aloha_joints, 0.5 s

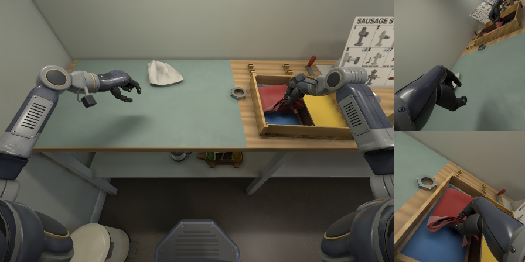R joints 60 64 -67 75 60 -66 11, 597 -365 933, -1 16 -99, 100 -5 -2, 0, tips 14 37 125, 17 53 126, 6 45 63, -10 43 56, -22 42 51. L joints 63 64 -70 83 96 -58 -43, 578 239 990, 25 -25 -94, -62 70 -35, 16, tips 15 -25 124, 15 -69 125, 6 -44 74, -10 -40 66, -22 -39 60. Torso joints 579. Base. Head 0 55. Camera 106 0 1429, 57 0 -82, 0 -100 0
[1.092, 1.109, -1.216, 1.443, 1.676, -1.014, -0.752, 0.17, 0.015, -0.025, 0.124, 0.015, -0.069, 0.125, 0.006, -0.044, 0.074, -0.010, -0.040, 0.066, -0.022, -0.039, 0.060, 1.055, 1.109, -1.162, 1.314, 1.048, -1.156, 0.193, 0.00, 0.014, 0.037, 0.125, 0.017, 0.053, 0.126, 0.006, 0.045, 0.063, -0.010, 0.043, 0.056, -0.022, 0.042, 0.051, 0.579, 0.000, 0.000, 0.000, 0.000, 0.958]

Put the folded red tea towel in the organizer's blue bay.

[1.092, 1.109, -1.216, 1.443, 1.676, -1.014, -0.752, 0.17, 0.015, -0.024, 0.124, 0.015, -0.068, 0.125, 0.006, -0.043, 0.075, -0.010, -0.040, 0.067, -0.021, -0.039, 0.059, 1.048, 1.117, -1.174, 1.302, 1.050, -1.200, 0.200, 0.00, 0.019, 0.073, 0.108, 0.024, 0.018, 0.108, 0.006, 0.045, 0.063, -0.010, 0.043, 0.056, -0.021, 0.042, 0.051, 0.579, 0.000, 0.000, 0.000, 0.000, 0.958]
